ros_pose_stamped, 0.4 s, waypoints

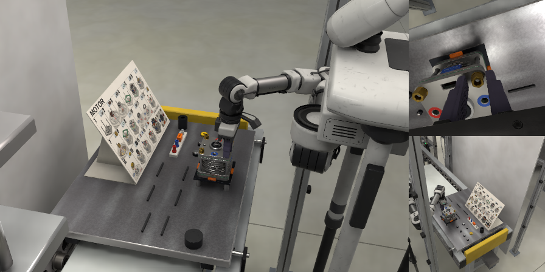R 494 -120 156, 0 0 -100, -1 100 0, 25. Base. Camera 281 991 965, 21 -80 -56, -96 -28 3
pose: {position: {x: 0.4940, y: -0.1200, z: 0.1565}, orientation: {x: -0.007, y: 1.000, z: -0.001, w: 0.001}}
gripper: {position: 0.0252}
base: {forward: 0.0000, left: 0.0000, turn_left: 0.000}

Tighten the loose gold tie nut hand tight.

pose: {position: {x: 0.4943, y: -0.1201, z: 0.1564}, orientation: {x: -0.008, y: 1.000, z: 0.000, w: 0.002}}
gripper: {position: 0.0002}
base: {forward: 0.0001, left: 0.0000, turn_left: 0.000}
